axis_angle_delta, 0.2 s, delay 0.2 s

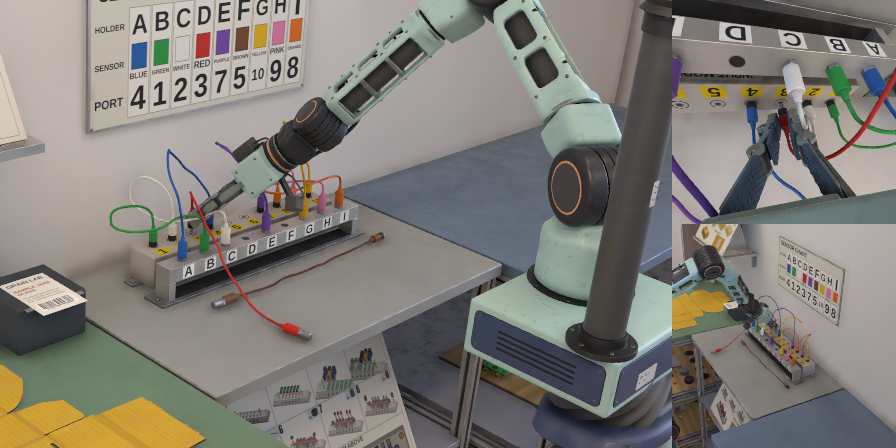R 694 107 100, 65 29 -70, -43 90 -1, 13. Base. Camera -614 1305 855, 59 -70 -39, -74 -67 9

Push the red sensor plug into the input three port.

position: 0.0 0.0 -1.2; gripper: 0.0
base: 0.0 0.0 0.0
